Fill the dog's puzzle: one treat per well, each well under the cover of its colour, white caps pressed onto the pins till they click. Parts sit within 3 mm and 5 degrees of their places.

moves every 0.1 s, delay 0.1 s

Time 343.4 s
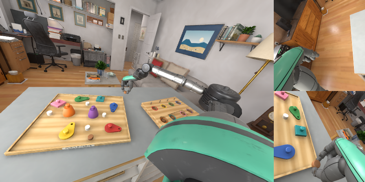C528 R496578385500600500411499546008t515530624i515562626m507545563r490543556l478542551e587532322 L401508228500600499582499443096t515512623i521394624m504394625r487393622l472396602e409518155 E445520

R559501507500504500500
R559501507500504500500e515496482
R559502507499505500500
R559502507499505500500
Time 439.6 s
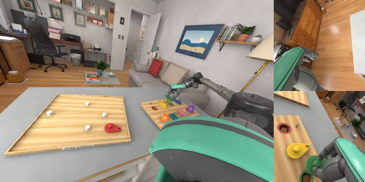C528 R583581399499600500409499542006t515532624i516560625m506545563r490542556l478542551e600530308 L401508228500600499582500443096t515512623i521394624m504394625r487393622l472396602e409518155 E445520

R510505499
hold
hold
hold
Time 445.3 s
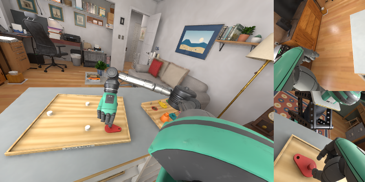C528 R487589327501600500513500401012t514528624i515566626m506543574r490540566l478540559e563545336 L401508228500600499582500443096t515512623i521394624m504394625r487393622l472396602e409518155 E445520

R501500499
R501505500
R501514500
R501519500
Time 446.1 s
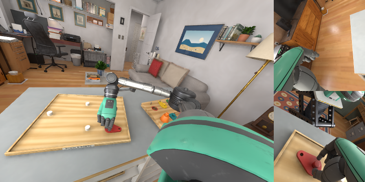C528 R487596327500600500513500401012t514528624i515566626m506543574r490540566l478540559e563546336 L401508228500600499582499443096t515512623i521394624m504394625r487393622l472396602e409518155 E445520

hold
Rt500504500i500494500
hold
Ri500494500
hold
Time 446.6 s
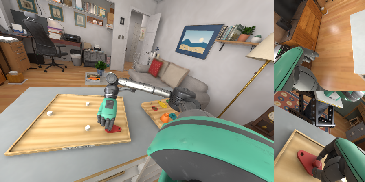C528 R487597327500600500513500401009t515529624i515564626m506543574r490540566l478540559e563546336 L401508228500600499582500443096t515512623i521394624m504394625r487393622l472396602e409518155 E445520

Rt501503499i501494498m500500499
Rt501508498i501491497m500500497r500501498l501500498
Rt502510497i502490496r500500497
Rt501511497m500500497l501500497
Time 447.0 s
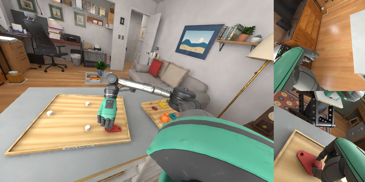C528 R487596327500600500513500401006t515530624i516560625m506543573r490540565l479540559e563546336 L401508228500600499582500443096t515512623i521394624m504394625r487393622l472396602e409518155 E445520

R501496499i501491497m500500497r500500497
R501487499m500500497r500500497l500500498
R501480504500504500500m500500497r500500497l500500498
R501479513500512500500
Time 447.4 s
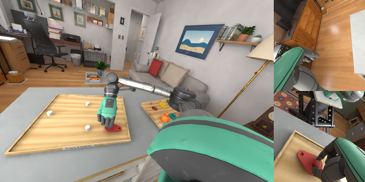C528 R487594327500600500513500401005t515531624i516560625m507544569r490540561l479540556e563546336 L401508228500600499582499443096t515512623i521394624m504394625r487393622l472396602e409518155 E445520

R501481522500522500500m500500497r500501497l500501498
R503484527500532500500
R506488529500538500500m500500497r500501498l500501498
R508491530500542501500
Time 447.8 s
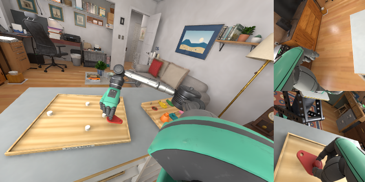C528 R487587334500600500490500400006t515531624i516559625m507544567r490540559l479540554e568543334 L401508228500600499582500443096t515512623i521394624m504394625r487393622l472396602e410518155 E445520

R510492530500543501500m500501498r499501498l500501498
R513493529500544501500
R515494529500544501500e525492485
R517495528500544501500m500500499r500502499
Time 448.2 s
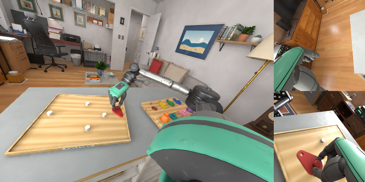C528 R490583348500600499429500430006t515531624i516560625m507545564r490542556l478542551e580537328 L401508228500600499582499443096t515512623i521394624m504394625r487393622l472396602e409518155 E445520

R518495527501543500500
R520496525501543500500
R522497524500544501500
R524497523500544501500e516492482
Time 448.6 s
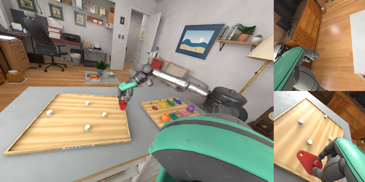C528 R497580360500600500401500486006t515531624i516560625m507545563r490543556l478542551e592532318 L402507228500600499582500443096t515512623i521394624m504394625r487393622l472396602e410518155 E445520

R525497521500543500500e513491484
R526498519500543500500
R528500517500544500500
R529499516501544500500
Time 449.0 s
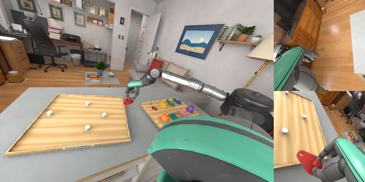C528 R506579369500600499408500540006t515531624i516560625m507545563r490543556l478542551e599527308 L401508228500600499582500443096t515512623i521394624m504394625r487393622l472396602e409518155 E445520

R530499514501544500500e499487495
R531500512500544500500e497492501
R532501510500544500500e495495505
R533501508500544499500e494496509
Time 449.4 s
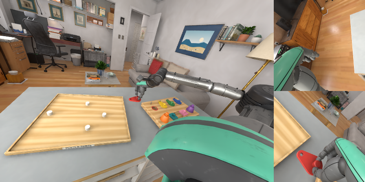C528 R519579376499600500457500590006t515531624i516560625m507545563r490543556l478542551e601520302 L401508228500600499582499443096t515512623i521394624m504394625r487393622l472396602e409518155 E445520

R534502505500544499500e491499513
R534502503500544499500e490501516
R534503501499544499500e489504519
R534504498499545500500
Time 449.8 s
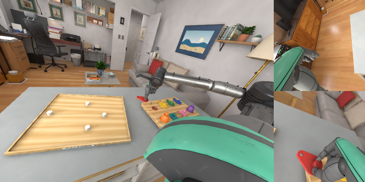C528 R533579379499600500519500598006t515531624i516560625m507545563r490543556l478542551e600518303 L401508228500600499582500443096t515512623i521394624m504394625r487393622l472396602e409518155 E445520

R533505496499540500500
R533506493499532499500
R529506492499522499500
R522507492499513499500
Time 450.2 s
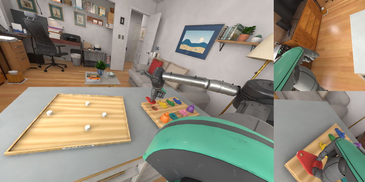C528 R546581378499600501569500573006t515531624i516560625m507545563r490543556l478542551e599518305 L402508228500600499582500443096t515512623i521394624m504394625r487393622l472396602e410518155 E445520

R513506494499506499500
hold
hold
hold
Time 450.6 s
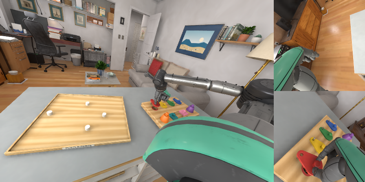C528 R552583376499600500577500563006t515531624i516560625m507545563r490543556l478542551e599516304 L402508228500600499582500443096t515512623i521394624m504394625r487393622l472396602e409518155 E445520

R501502498500501500500
R501504498500503500500
R501506498
R501506499
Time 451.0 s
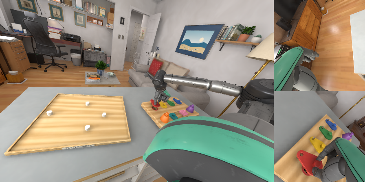C528 R552583376500600500578500562006t515531624i516560625m507545563r490543556l478542551e599517304 L402508228500600499582500443096t515512623i521394624m504394625r487393622l472396602e409518155 E445520

R501506499
R501507499
R501510499
R501513499
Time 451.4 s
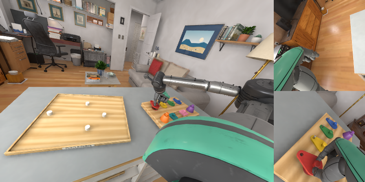C528 R552586376500600500579500561006t515531624i516560625m507545563r490543556l478542551e599517305 L402508228500600499582500443096t515512623i521394624m504394625r487393622l472396602e409518155 E445520

R501512500
R501509500
hold
hold
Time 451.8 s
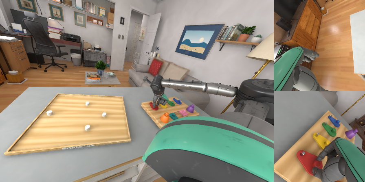C528 R552590376500600500579500561006t515531624i516560625m507545563r490543556l478542551e598517306 L402508228500600499582500443096t515512623i521394624m504394625r487393622l472396602e409518155 E445520

hold
R502501499t501505499i501496499
Rt500499500i500499500
Ri500501500
Rt500498500i500502500
Rt500498500i500502500
Rt500498500i499503500
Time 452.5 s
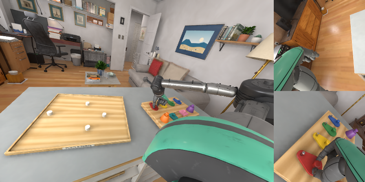C528 R552591376500600500579500561009t515529624i516561625m507545563r490543556l478542551e598517306 L402508228500600499582500443096t515512623i521394624m504394625r487393622l472396602e410518155 E445520

Rt500498500i499504500
Rt500499500i499505500
hold
hold
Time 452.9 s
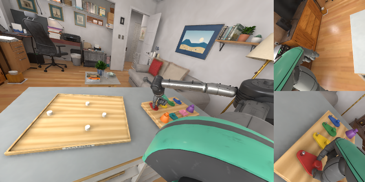C528 R552591376500600500579500561012t515527624i515564625m507545563r490543556l478542551e598517306 L402508228500600499582500443096t515512623i521394624m504394625r487393622l472396602e410518155 E445520

R501496500i500502500
R501487499
R491482498500497500500m500499504r500499502l500499501
R473484496500492500500m500499506r500498506l500500503
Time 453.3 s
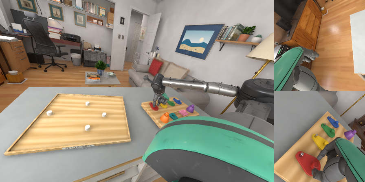C528 R552588376500600500579500561014t515527624i515567625m507545563r490543556l478542551e598517305 L402508228500600499582499443096t515512623i521394624m504394625r487393622l472396602e409518155 E445520

R457490495500486500500t500499500m500500506r500499504l500499503
R451494494500481500500m500498504r500497504l501498506
R449497494500477500500m500499504r500498504
R449497493501476500500l500500503
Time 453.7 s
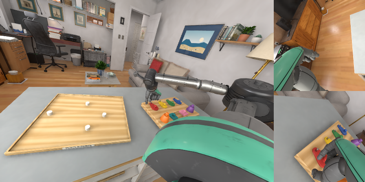C528 R534583374500600500563500578014t515526624i515567625m507543570r490540561l478540556e595520311 L402508228500600499582499443096t515512623i521394624m504394625r487393622l472396602e410518155 E445520

R448498493501477500500l500500502
R448499493500478500500m499501502r500500502
R448500494500479501500
R449501494500480501500
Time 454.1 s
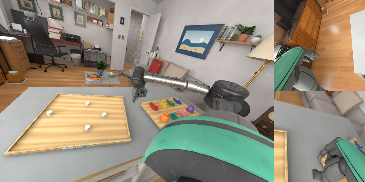C528 R512582371501600500534500594014t515526624i515568625m506543573r490539565l478539559e588527320 L402508228500600499582500443096t515512623i521394624m504394625r487393622l472396602e409518155 E445520

R450501494500481501500m500501501r500501501
R449501493500482501500
R449502493500484500500e458537523
R449503493501484500500m500500501
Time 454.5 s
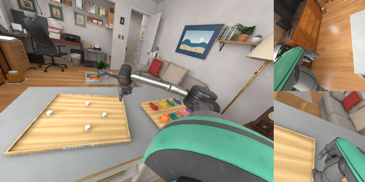C528 R492582369500600500511500599014t515526624i515568625m506543573r490540566l478539559e577539330 L402508228500600499582500443096t515512623i521394624m504394625r487393622l472396602e409518155 E445520

R448503494501485501500
R449504493500486501500
R449505493500487501500
R449506494501487501500
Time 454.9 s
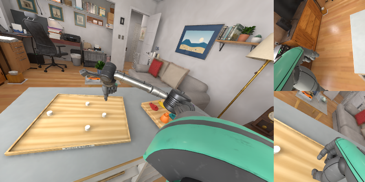C528 R470583366501600499489501599014t515526624i515568625m506543574r490540566l478539559e559551336 L401508228500600499582500443096t515512623i521394624m504394625r487393622l472396602e409518155 E445520

R451508494501489501500
R456510494501491501500e457511500
R466512495500494500500
R480512498
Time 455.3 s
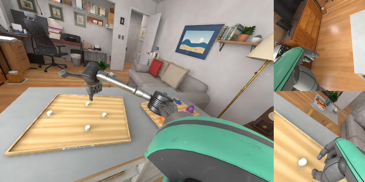C528 R449587364501600500473500596014t515526624i515568625m506543574r490540566l478539559e542557337 L401508228500600499582500443096t515512623i521394624m504394625r487393622l472396602e410518155 E445520

R491510499
R498505499501500501500
R501502499
hold
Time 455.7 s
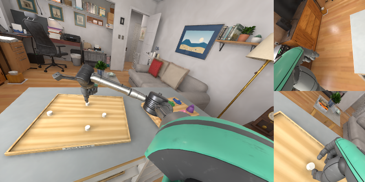C528 R443590363501600500470500595014t515526624i515568625m506543574r490540566l478539559e536559337 L401508228500600499582500443096t515512623i521394624m504394625r487393622l472396602e409518155 E445520

hold
R501509500
R501517500
R501519500
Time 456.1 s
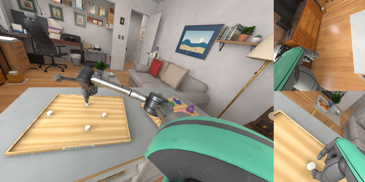C528 R443593363500600500470500595014t515526624i515568625m506543574r490540566l478539559e537559337 L401508228500600499582500443096t515512623i521394624m504394625r487393622l472396602e409518155 E445520

R501514500
R501508499
hold
hold
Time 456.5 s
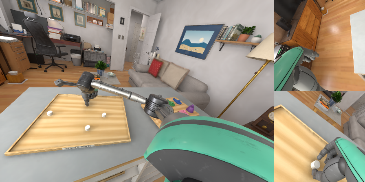C528 R443598363500600500470500595014t515526624i515568625m506543574r490540566l478539559e538561336 L401508228500600499582499443096t515512623i521394624m504394625r487393622l472396602e409518155 E445520

hold
Rt500504500i500496500
hold
Ri500496500
Rt500503500i500496500
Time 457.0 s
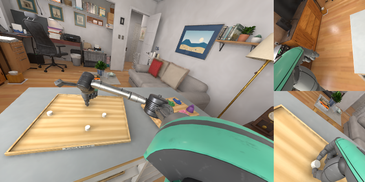C528 R443598363500600500470500595010t515529624i515565625m506543574r490540566l478539559e538561336 L401508228500600499582500443096t515512623i521394624m504394625r487393622l472396602e409518155 E445520

Rt500503500i500496500
Rt500501500i500499500
Rt501505498i501495498m500500498r500500499l501500499
Rt501509497i501491497m500500497r500500497l501500497
R501495500i501491497m500500497
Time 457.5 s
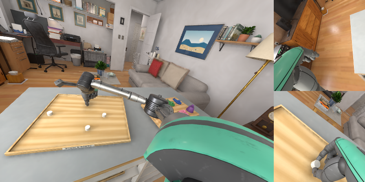C528 R443598363500600500470500595008t515531624i515563625m506544573r490540565l479539559e538561336 L401508228500600499582500443096t515512623i521394624m504394625r487393622l472396602e409518155 E445520

R501486500t501509498m500500497r500500497
R508477501m500500497r500500497l501500498
R520471503m500500497l501501498
R534471506499500501500m500500497r500500497l500500498
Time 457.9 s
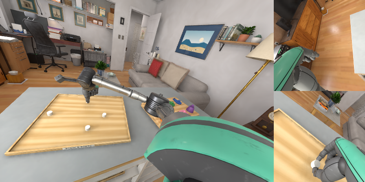C528 R445591364500600500470500595007t515531624i515562625m506544570r490540562l479539556e538560337 L401508228500600499582499443096t515512623i521394624m504394625r487393622l472396602e410518155 E445520

R544477508m500500497r500500497l500500498
R549484509e541482499
R551489510m500500497r500501498l500501498
R551491511
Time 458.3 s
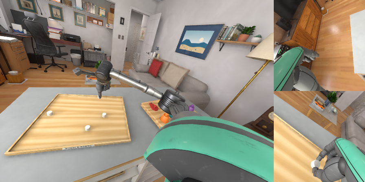C528 R463582368499600500470500595007t515531624i515562625m506544566r490540559l479540553e554553337 L401508228500600499582499443096t515512623i521394624m504394625r487393622l472396602e409518155 E445520

R552493511
R552494511m500501498r499501499l500501499
R552495510500500500500
R552496510
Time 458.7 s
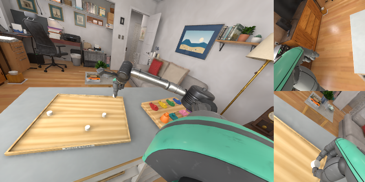C528 R484579372499600500470500595007t515531624i515562625m507544564r490541557l478541552e575540331 L401508228500600499582499443096t515512623i521394624m504394625r487393622l472396602e409518155 E445520

R553497511r500501499
R553498511e525476473
R552498510e522482473
R552499510
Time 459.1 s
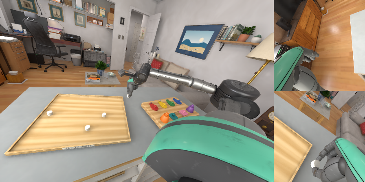C528 R505578377499600500470500596007t515531624i515562625m507545563r490542556l478541551e591524317 L401508228500600499582499443096t515512623i521394624m504394625r487393622l472396602e409518155 E445520

R553500511
R553502511500500499500
R552503510
R550504510
